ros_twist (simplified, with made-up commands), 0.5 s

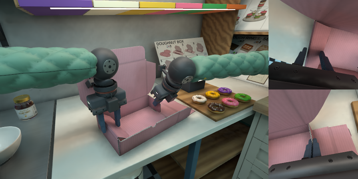R 663 -191 45, 56 2 -83, 5 -100 0, 2. L 619 45 57, 0 1 -100, 5 -100 -1, 42. Base. Camera 246 170 354, 78 -47 -40, -53 -85 -4

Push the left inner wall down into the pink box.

right_twist: {linear: {x: 0.000, y: 0.000, z: 0.000}, angular: {x: 0.00, y: 0.00, z: 0.00}}
right_gripper: {position: 0.000}
left_twist: {linear: {x: -0.002, y: 0.005, z: -0.022}, angular: {x: 0.01, y: -0.01, z: 0.00}}
left_gripper: {position: 0.028}
cmd_vel: {linear: {x: 0.000, y: 0.000}, angular: {z: 0.000}}
